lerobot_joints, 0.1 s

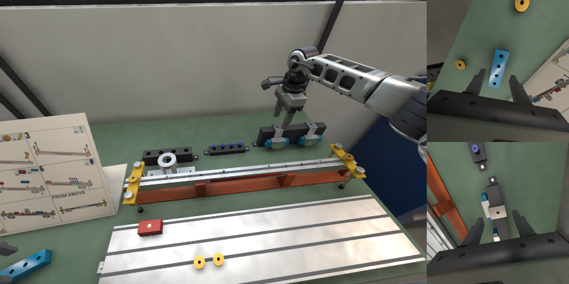R joints 80 39 -80 60 -99 89 -70, 567 -314 127, 0 0 -100, 100 0 0, 62. L joints 101 110 -124 126 -107 73 -47, 231 434 59, 0 0 -100, 91 40 0, 52. Torso joints 449. Base. Head -7 46. Camera 120 -10 504, 69 -8 -72, -12 -99 0
{"right_j1.pos": 79.6, "right_j2.pos": 39.0, "right_j3.pos": -79.6, "right_j4.pos": 59.8, "right_j5.pos": -98.9, "right_j6.pos": 89.2, "right_j7.pos": -70.0, "right_grip.pos": 57, "left_j1.pos": 101.1, "left_j2.pos": 110.3, "left_j3.pos": -124.1, "left_j4.pos": 125.8, "left_j5.pos": -107.4, "left_j6.pos": 73.5, "left_j7.pos": -46.9, "left_grip.pos": 48, "t1.pos": 449.5, "forward.pos": 0.0, "left.pos": 0.0, "turn_left.pos": 0.0, "pan.pos": -7.0, "tilt.pos": 45.8}

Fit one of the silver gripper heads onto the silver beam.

{"right_j1.pos": 79.2, "right_j2.pos": 38.9, "right_j3.pos": -79.6, "right_j4.pos": 59.6, "right_j5.pos": -99.0, "right_j6.pos": 88.8, "right_j7.pos": -70.0, "right_grip.pos": 57, "left_j1.pos": 100.9, "left_j2.pos": 109.9, "left_j3.pos": -124.6, "left_j4.pos": 125.6, "left_j5.pos": -107.6, "left_j6.pos": 72.8, "left_j7.pos": -46.7, "left_grip.pos": 48, "t1.pos": 449.4, "forward.pos": -0.2, "left.pos": 0.0, "turn_left.pos": 0.0, "pan.pos": -6.9, "tilt.pos": 45.8}
